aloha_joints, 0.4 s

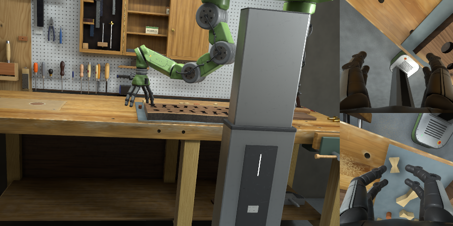R joints 30 -20 53 74 53 -138 -87, 402 -378 955, 0 1 -100, -35 94 1, 40, tips 18 -28 147, 18 27 147, -18 28 147, -18 -28 147. L joints 51 -27 69 66 52 -138 132, 310 479 983, 0 0 -100, 65 -76 0, 126, tips 18 74 147, 18 -74 147, -18 -74 147, -18 74 147. Torso joints 842. Base. Camera -1385 562 1315, 97 -14 -22, -13 -99 8
[0.887, -0.476, 1.203, 1.150, 0.911, -2.404, 2.309, 1.00, 0.018, 0.074, 0.147, 0.018, -0.074, 0.147, -0.018, -0.074, 0.147, -0.018, 0.074, 0.147, 0.516, -0.342, 0.931, 1.288, 0.919, -2.405, -1.527, 0.32, 0.018, -0.028, 0.147, 0.018, 0.027, 0.147, -0.018, 0.028, 0.147, -0.018, -0.028, 0.147, 0.842, 0.000, 0.000, 0.000]

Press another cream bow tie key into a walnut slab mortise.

[0.887, -0.476, 1.203, 1.151, 0.910, -2.404, 2.309, 1.00, 0.018, 0.074, 0.147, 0.018, -0.074, 0.147, -0.018, -0.074, 0.147, -0.018, 0.074, 0.147, 0.536, -0.321, 0.898, 1.291, 0.895, -2.375, -1.582, 0.32, 0.018, -0.027, 0.147, 0.018, 0.028, 0.147, -0.018, 0.028, 0.147, -0.018, -0.028, 0.147, 0.842, 0.000, 0.000, 0.000]
